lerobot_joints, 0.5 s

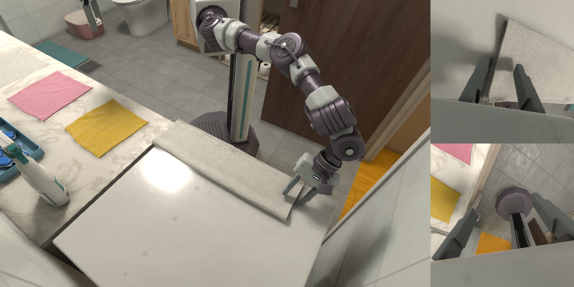R joints 149 -14 -147 72 -22 74 -166, 517 47 1078, 0 0 -100, 0 -100 0, 104. L joints 62 124 -106 41 -48 62 -98, -44 816 864, 45 12 -89, 70 -66 26, 44. Torso joints 574. Camera 245 1117 1540, -12 -62 -77, -98 18 0
{"right_j1.pos": 149.5, "right_j2.pos": -14.1, "right_j3.pos": -146.7, "right_j4.pos": 72.1, "right_j5.pos": -21.7, "right_j6.pos": 73.9, "right_j7.pos": -165.6, "right_grip.pos": 100, "left_j1.pos": 62.2, "left_j2.pos": 123.8, "left_j3.pos": -106.3, "left_j4.pos": 40.9, "left_j5.pos": -47.6, "left_j6.pos": 62.3, "left_j7.pos": -98.3, "left_grip.pos": 42, "t1.pos": 573.8}

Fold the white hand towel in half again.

{"right_j1.pos": 149.4, "right_j2.pos": -14.2, "right_j3.pos": -146.7, "right_j4.pos": 71.9, "right_j5.pos": -21.7, "right_j6.pos": 74.0, "right_j7.pos": -165.5, "right_grip.pos": 100, "left_j1.pos": 64.2, "left_j2.pos": 126.1, "left_j3.pos": -102.9, "left_j4.pos": 47.5, "left_j5.pos": -49.8, "left_j6.pos": 55.2, "left_j7.pos": -98.1, "left_grip.pos": 12, "t1.pos": 573.7}
